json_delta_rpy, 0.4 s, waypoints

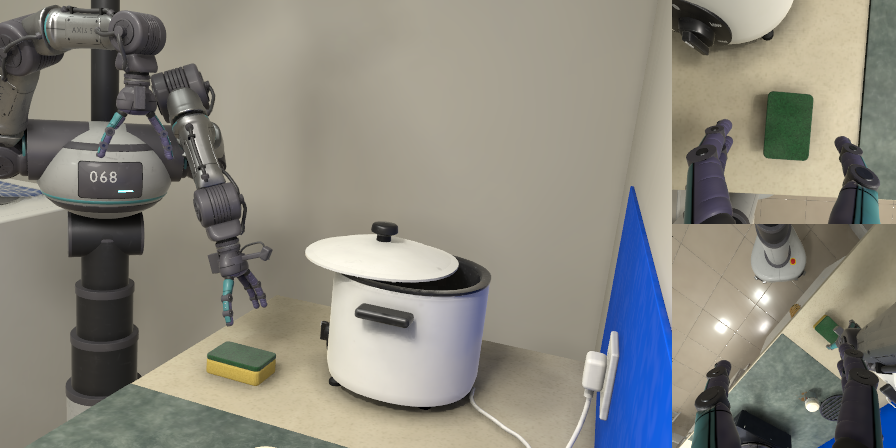R 325 18 337, 0 0 -100, 0 100 0, 83, tips 0 -50 96, 8 49 97, -8 49 97. L 401 178 101, 24 24 -94, 70 -71 0, 83, tips 0 48 96, 8 -47 97, -8 -47 97. Camera 1359 -106 481, -89 40 -22, 39 92 8

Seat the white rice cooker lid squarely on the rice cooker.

{"right": {"position": {"x": -0.1, "y": 0.1, "z": 0.1}}, "left": {"position": {"x": -10.7, "y": 8.5, "z": 66.8}, "rotation": {"roll": 0.4, "pitch": -0.3, "yaw": -1.0}, "grip": 0.82, "thumb": {"thumb_x": 0.0, "thumb_y": -6.0, "thumb_z": 0.5}, "index": {"index_x": 0.0, "index_y": 8.0, "index_z": 0.0}, "middle": {"middle_x": 0.0, "middle_y": 8.5, "middle_z": 0.2}}}
